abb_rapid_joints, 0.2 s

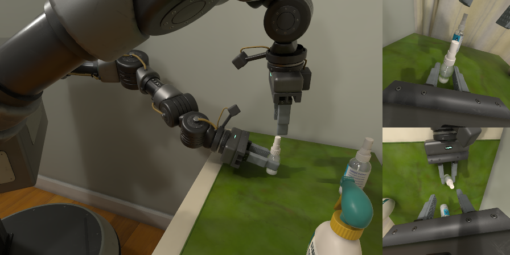R joints 128 29 -122 72 -78 30 165, 632 -330 751, 17 5 -98, 56 82 14, 50. L joints 89 -20 -112 61 -6 -36 -67, 651 -312 634, 72 -65 -24, -67 -74 0, 30. Torso joints 319. Camera 263 -685 964, 37 82 -44, 91 -41 1
T_ROB_R: MoveAbsJ [127.7,29.1,-122.3,72.4,-78.3,30.4,164.9], vmax, fine, tool0;
T_ROB_R: g_MoveTo 49.6;
T_ROB_L: MoveAbsJ [89.3,-20.0,-112.0,60.9,-5.7,-35.8,-66.6], vmax, fine, tool0;
T_ROB_L: g_MoveTo 30.0;
Set_torso [319.2];

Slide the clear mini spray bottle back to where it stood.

T_ROB_R: MoveAbsJ [132.0,35.1,-121.8,81.6,-75.5,27.8,166.8], vmax, fine, tool0;
T_ROB_L: g_MoveTo 25.1;
